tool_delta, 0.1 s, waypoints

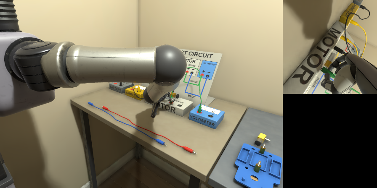R 159 346 750, 86 41 30, -33 -1 94, 1, tips 14 28 90, 15 47 92, 6 38 53, -8 37 46. Base. Camera 404, 1 39 92, 100 -1 0

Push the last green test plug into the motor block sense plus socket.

R510499505500501500499t505519490i505481487m500500501r500500500 B500501500
